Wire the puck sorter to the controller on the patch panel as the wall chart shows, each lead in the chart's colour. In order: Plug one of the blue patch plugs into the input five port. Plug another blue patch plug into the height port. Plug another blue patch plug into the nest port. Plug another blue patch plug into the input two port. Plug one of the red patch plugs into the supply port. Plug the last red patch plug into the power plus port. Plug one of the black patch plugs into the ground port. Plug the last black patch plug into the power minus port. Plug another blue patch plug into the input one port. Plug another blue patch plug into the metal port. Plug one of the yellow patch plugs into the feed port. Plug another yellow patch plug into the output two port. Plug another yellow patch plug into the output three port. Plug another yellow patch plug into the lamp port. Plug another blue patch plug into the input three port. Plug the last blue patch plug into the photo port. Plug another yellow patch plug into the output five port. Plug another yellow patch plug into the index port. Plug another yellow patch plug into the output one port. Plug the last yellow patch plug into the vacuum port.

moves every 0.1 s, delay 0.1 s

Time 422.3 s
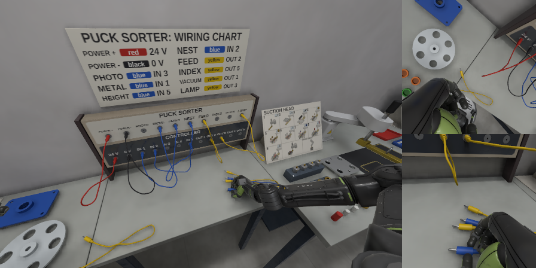C536 R535653347449585510520500598003t517533607i518557609m507544574r490540566l479540560e614570296 L404571285584549522553418478014t517474606i517432608m507456574r490460566l479461559e369555197 E483536

R500485500t502513493i503487492m500500497r500500497l500500497
R501481500t502517489i504482489
R501487499t502517490m500500497r500500497l501500497
Rm500500497r500500497l501501498
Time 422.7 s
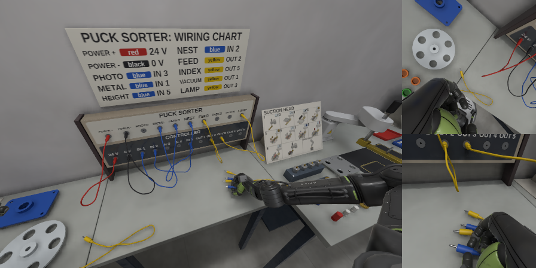C536 R535647348448585510520500598000t518535606i519556607m507544571r490540563l479540557e616568294 L404571285584549522553418478014t517474606i517432608m507456574r490460566l479461559e369555197 E483536

R501499499m500500497l501501498
Rm500500497r500500497l500500498
R501498499m500500497l500500498
R501491499500500501500m500500497r500501497l500500498
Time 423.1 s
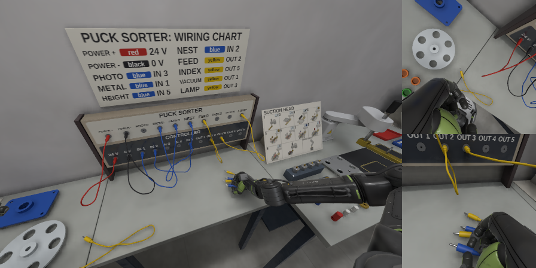C536 R535647348448585510520500598000t519535606i519556607m507544567r491540559l479540554e616567294 L404571285584549522553418478014t517474606i517432608m507456574r490460566l479461559e369555197 E483536

R501482500500501502500
R502470500498503506500m500500497l500501498
R504459500495505510500r499501498
R507451501493506515500
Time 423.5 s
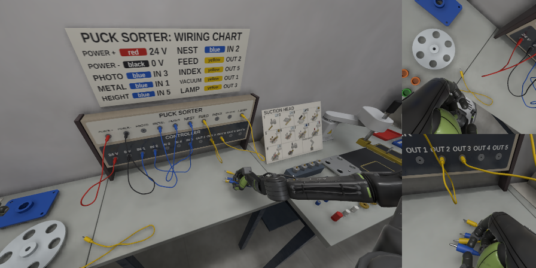C536 R536632348440579509525508596000t519535606i519556607m507544563r490541557l478541552e620563288 L404571285585549522553418478014t517474606i517432608m507456574r490460566l479461559e369555197 E483536

R508448501492507520500
R508448501493508522500m500501499r500502499l500501499
R508447501494507523500
R508447502494506523500
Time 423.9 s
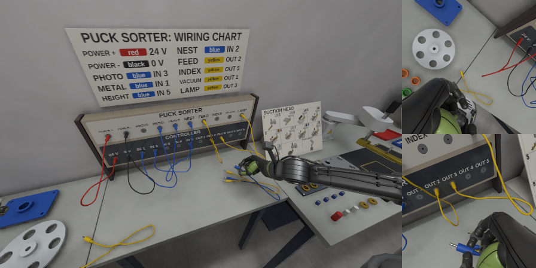C536 R538612349421560510530524592000t519535606i519556608m507545563r490543556l478542551e626559275 L404571285585549522553418478014t517474606i517432608m507456574r490460566l479461559e369555197 E483536

R508447503495506522500e506499474
R505447502495505520500e505502479 Le500500500
R503447501494504518500e503503485
R501446500494503516500
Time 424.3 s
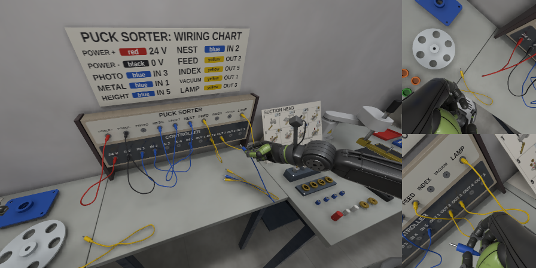C536 R540586350407533513527542587000t519535606i519556608m507545562r490543556l478542551e628559266 L404571285584549522553418477014t517474606i517432608m507456574r490460566l479461559e369555197 E483536

R500448499493503515500
R499446498494502514500
R499444498495502514500
R499444500496502515500
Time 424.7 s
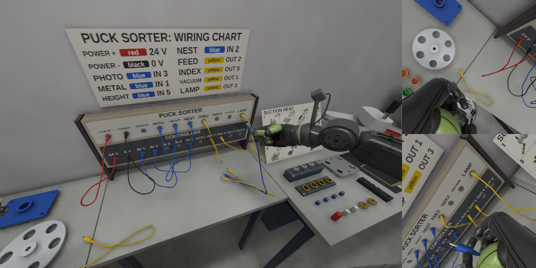C536 R540565350403517514521553582000t519535606i519556608m507545562r490543556l478542551e629559264 L404571285584549522553418478014t517474606i517432608m507456574r490460566l479461559e369555197 E483536

R499445501497502515500
R499446500498501514500
R500446498498501514500
R500445498499501514500
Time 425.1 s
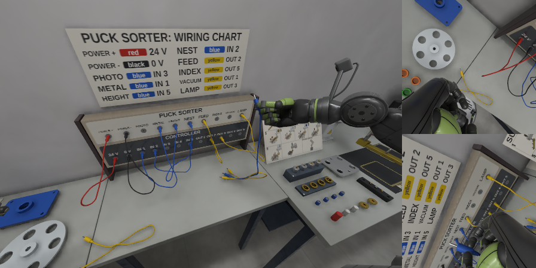C536 R539541350401497516511560580000t519535606i519556608m507545562r490543556l478542551e628558267 L404571285584549522553418478014t517474606i517432608m507456574r490460566l479461559e369555197 E483536

R500445499501500514500
R500446498502500513500
R501447498502500513500
R501449498502500512500
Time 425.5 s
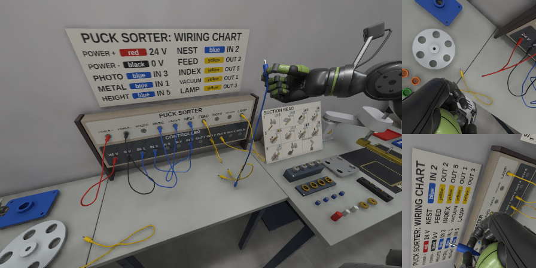C536 R540514349405475516498559581000t519535606i519556608m507545562r490543556l478542551e626556273 L404571285584549522553418478014t517474606i517432608m507456574r490460566l479461559e369555197 E483536

R500452499502500511500
R500463500502499508500
R500475500502499505500
R500487500
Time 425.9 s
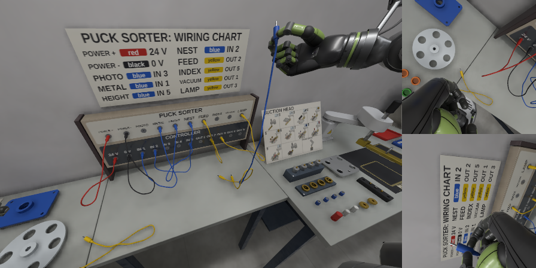C536 R540501349407466515492557582000t519535606i519556608m507545562r490543556l478542551e624553279 L404571285584549522553418478014t517474606i517432608m507456574r490460566l479461559e369555197 E483536

hold
hold
hold
hold
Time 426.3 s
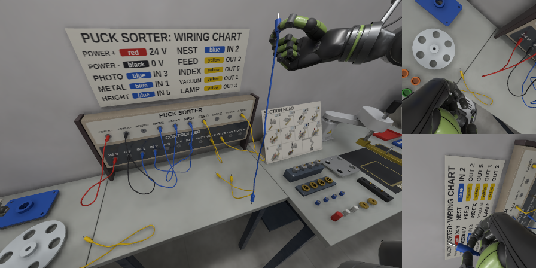C536 R540500350407465515492557582000t519535606i519556608m507545562r490543556l478542551e624553279 L404571285584549522553418478014t517474606i517432608m507456574r490460566l479461559e369555197 E483536

hold
hold
hold
hold
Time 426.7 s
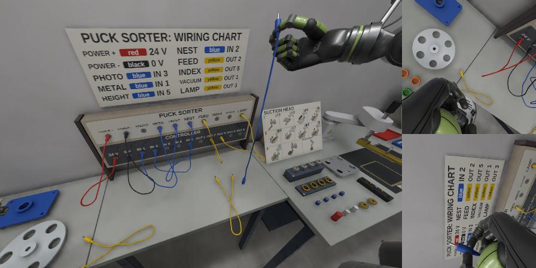C536 R540500350407465515492557582000t519535606i519556608m507545562r490543556l478542551e624553279 L404571285584549522553418478014t517474606i517432608m507456574r490460566l479461559e369555197 E483536

hold
hold
hold
hold
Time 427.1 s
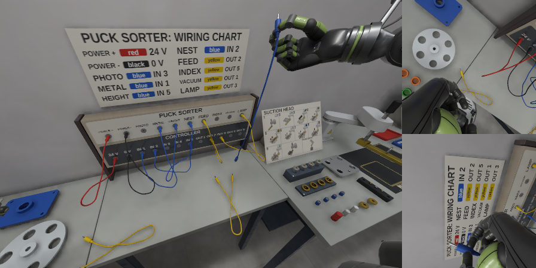C536 R540500350407465515492557582000t519535606i519556608m507545562r490543556l478542551e624553279 L404571285584549522553418478014t517474606i517432608m507456574r490460566l479461559e369555197 E483536

hold
hold
hold
hold
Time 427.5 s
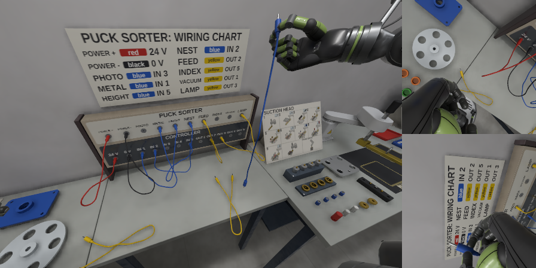C536 R540500350407465515492557582000t519535606i519556608m507545562r490543556l478542551e624553279 L404571285584549522553418478014t517474606i517432608m507456574r490460566l479461559e369555197 E483536

hold
hold
hold
hold
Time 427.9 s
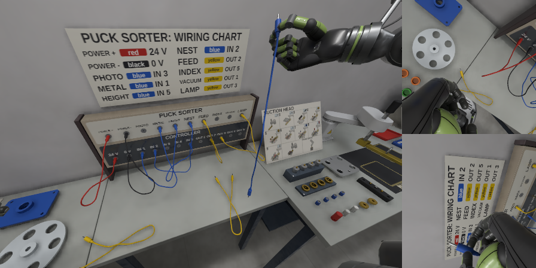C536 R540500350407465515492557582000t519535606i519556608m507545562r490543556l478542551e624553279 L404571285584549522553418478014t517474606i517432608m507456574r490460566l479461559e369555197 E483536

hold
hold
hold
hold
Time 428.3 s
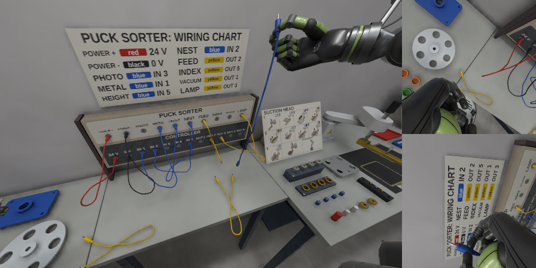C536 R540500350407465515492557582000t519535606i519556608m507545562r490543556l478542551e624553279 L404571285584549522553418478014t517474606i517432608m507456574r490460566l479461559e369555197 E483536

hold
hold
hold
hold
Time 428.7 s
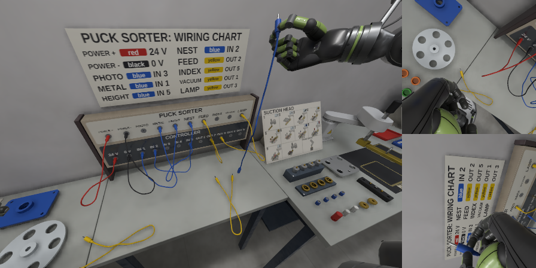C536 R540500350407465515492557582000t519535606i519556608m507545562r490543556l478542551e624553279 L404571285584549522553418478014t517474606i517432608m507456574r490460566l479461559e369555197 E483536

hold
hold
hold
hold
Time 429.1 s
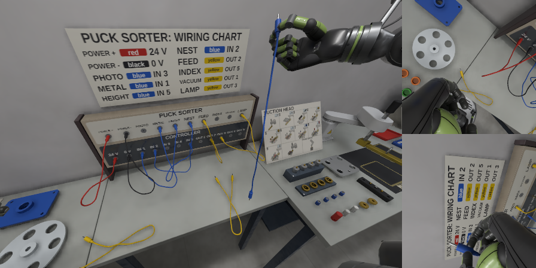C536 R540500350407465515492557582000t519535606i519556608m507545562r490543556l478542551e624553279 L404571285584549522553418478014t517474606i517432608m507456574r490460566l479461559e369555197 E483536

hold
hold
hold
hold
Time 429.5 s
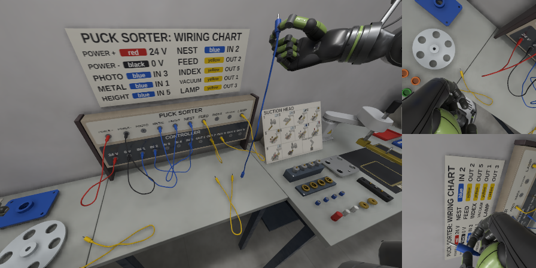C536 R540500350407465515492557582000t519535606i519556608m507545562r490543556l478542551e624553279 L404571285584549522553418478014t517474606i517432608m507456574r490460566l479461559e369555197 E483536

hold
hold
hold
hold
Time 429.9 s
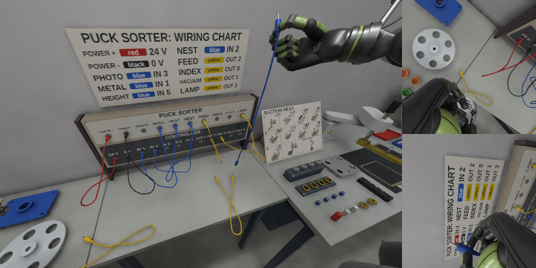C536 R540500350407465515492557582000t519535606i519556608m507545562r490543556l478542551e624553279 L404571285584549522553418478014t517474606i517432608m507456574r490460566l479461559e369555197 E483536

hold
hold
hold
hold
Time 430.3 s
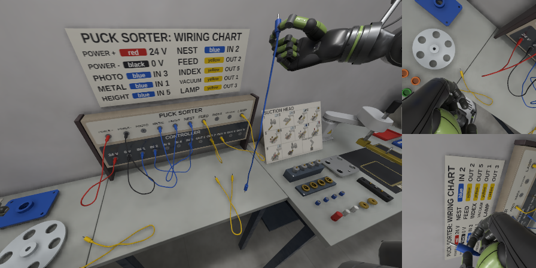C536 R540500350407465515492557582000t519535606i519556608m507545562r490543556l478542551e624553279 L404571285584549522553418478014t517474606i517432608m507456574r490460566l479461559e369555197 E483536

hold
hold
hold
hold
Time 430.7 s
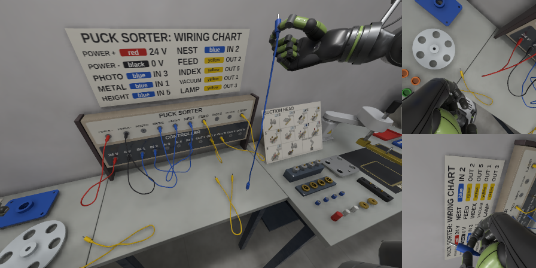C536 R540500350407465515492557582000t519535606i519556608m507545562r490543556l478542551e624553279 L404571285584549522553418478014t517474606i517432608m507456574r490460566l479461559e369555197 E483536

hold
hold
hold
hold
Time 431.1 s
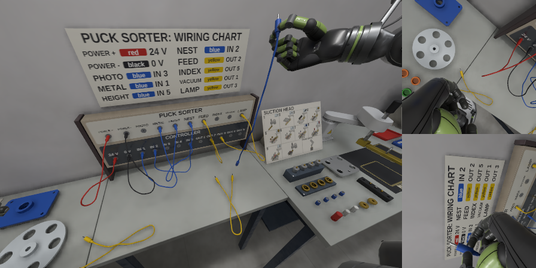C536 R540500350407465515492557582000t519535606i519556608m507545562r490543556l478542551e624553279 L404571285584549522553418478014t517474606i517432608m507456574r490460566l479461559e369555197 E483536

hold
hold
hold
hold
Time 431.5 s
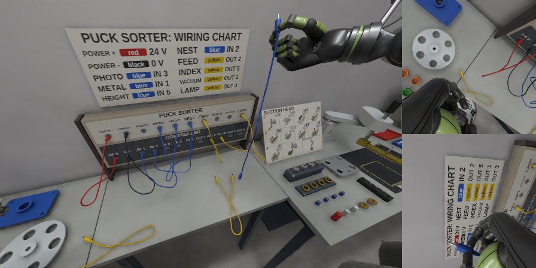C536 R540500350407465515492557582000t519535606i519556608m507545562r490543556l478542551e624553279 L404571285584549522553418478014t517474606i517432608m507456574r490460566l479461559e369555197 E483536

hold
hold
hold
hold
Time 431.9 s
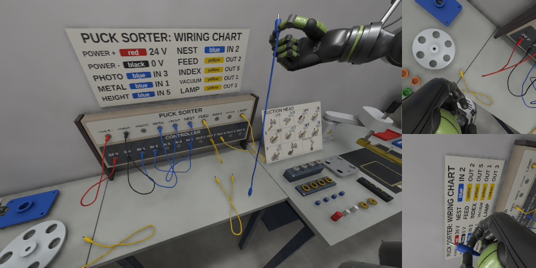C536 R540500350407465515492557582000t519535606i519556608m507545562r490543556l478542551e624553279 L404571285584549522553418478014t517474606i517432608m507456574r490460566l479461559e369555197 E483536

hold
hold
hold
hold
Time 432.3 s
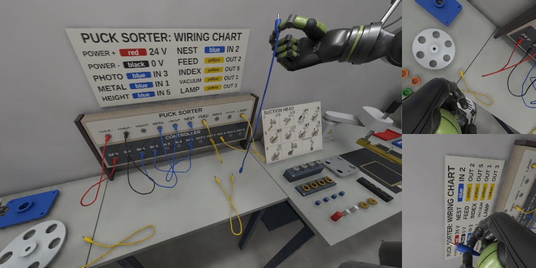C536 R540500350407465515492557582000t519535606i519556608m507545562r490543556l478542551e624553279 L404571285584549522553418478014t517474606i517432608m507456574r490460566l479461559e369555197 E483536

hold
Rt500516491i504483489
hold
hold
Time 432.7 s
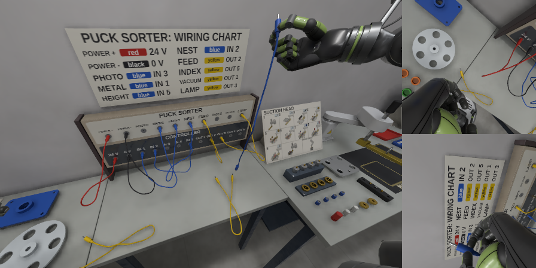C536 R540500350407465515492557582000t518535606i519556608m507545562r490543556l478542551e624553279 L404571285584549522553418478014t517474606i517432608m507456574r490460566l479461559e369555197 E483536

hold
hold
hold
hold
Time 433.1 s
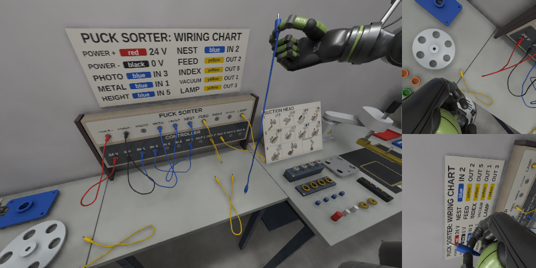C536 R540500350407465515492557582000t518535606i519556608m507545562r490543556l478542551e624553279 L404571285584549522553418478014t517474606i517432608m507456574r490460566l479461559e369555197 E483536

hold
hold
hold
hold
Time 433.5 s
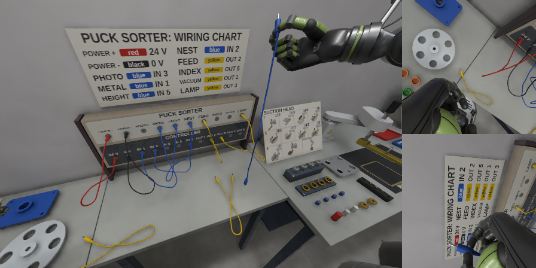C536 R540500350407465515492557582000t518535606i519556608m507545562r490543556l478542551e624553279 L404571285584549522553418478014t517474606i517432608m507456574r490460566l479461559e369555197 E483536

hold
hold
hold
hold
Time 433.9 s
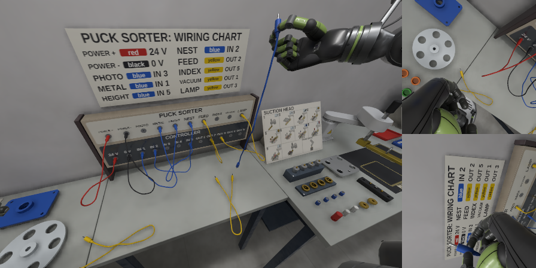C536 R540500350407465515492557582000t518535606i519556608m507545562r490543556l478542551e624553279 L404571285584549522553418478014t517474606i517432608m507456574r490460566l479461559e369555197 E483536

hold
hold
hold
hold
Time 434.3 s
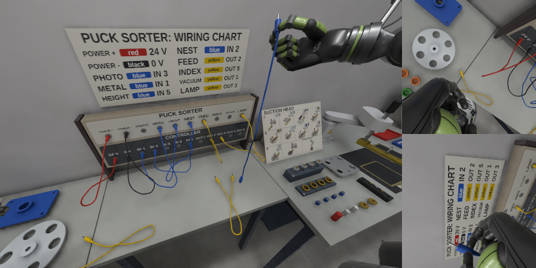C536 R540500350407465515492557582000t518535606i519556608m507545562r490543556l478542551e624553279 L404571285584549522553418478014t517474606i517432608m507456574r490460566l479461559e369555197 E483536

hold
hold
hold
hold
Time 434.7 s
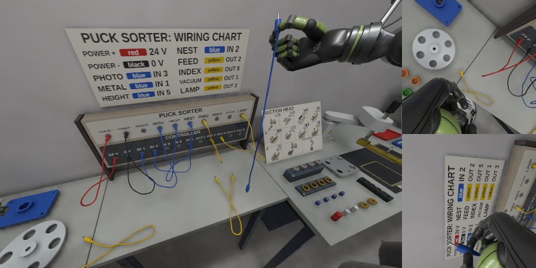C536 R540500350407465515492557582000t518535606i519556608m507545562r490543556l478542551e624553279 L404571285584549522553418478014t517474606i517432608m507456574r490460566l479461559e369555197 E483536

hold
hold
hold
hold
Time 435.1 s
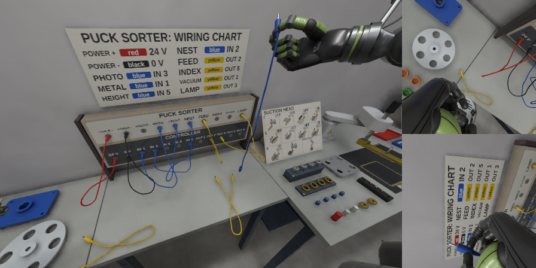C536 R540500350407465515492557582000t518535606i519556608m507545562r490543556l478542551e624553279 L404571285584549522553418478014t517474606i517432608m507456574r490460566l479461559e369555197 E483536

hold
hold
hold
hold
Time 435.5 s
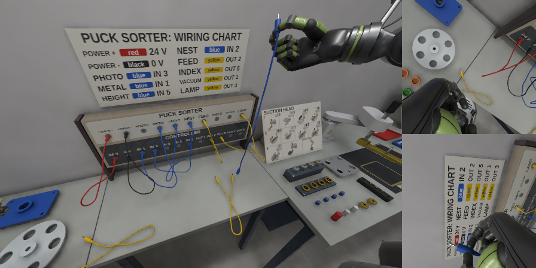C536 R540500350407465515492557582000t518535606i519556608m507545562r490543556l478542551e624553279 L404571285584549522553418478014t517474606i517432608m507456574r490460566l479461559e369555197 E483536

hold
hold
hold
hold
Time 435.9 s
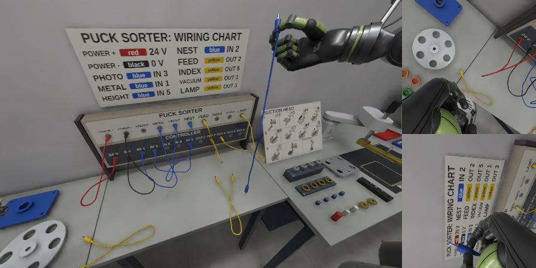C536 R540500350407465515492557582000t518535606i519556608m507545562r490543556l478542551e624553279 L404571285584549522553418478014t517474606i517432608m507456574r490460566l479461559e369555197 E483536

hold
hold
hold
hold
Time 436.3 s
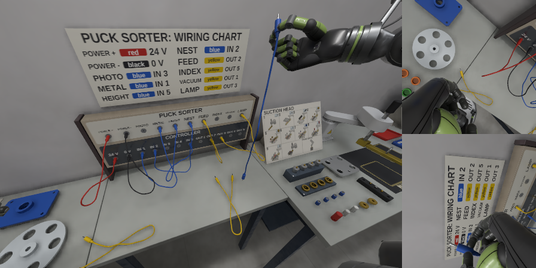C536 R540500350407465515492557582000t518535606i519556608m507545562r490543556l478542551e624553279 L404571285584549522553418478014t517474606i517432608m507456574r490460566l479461559e369555197 E483536

hold
hold
hold
hold
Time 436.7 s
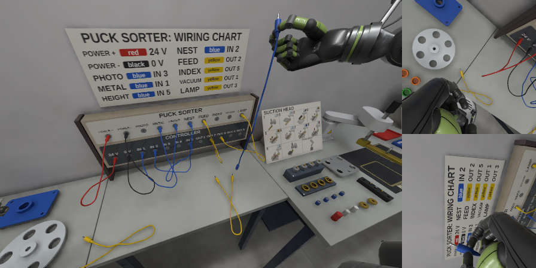C536 R540500350407465515492557582000t518535606i519556608m507545562r490543556l478542551e624553279 L404571285584549522553418478014t517474606i517432608m507456574r490460566l479461559e369555197 E483536

hold
Rt502516491i504483487
hold
hold
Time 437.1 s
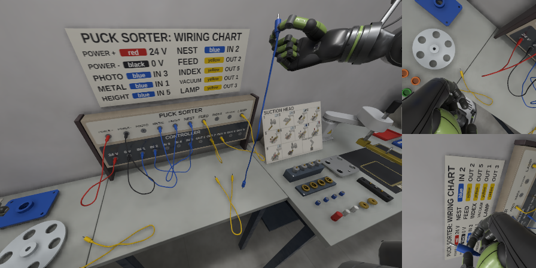C536 R540500350407465515492557582000t518535606i519556608m507545562r490543556l478542551e624553279 L404571285584549522553418478014t517474606i517432608m507456574r490460566l479461559e369555197 E483536

hold
hold
hold
hold
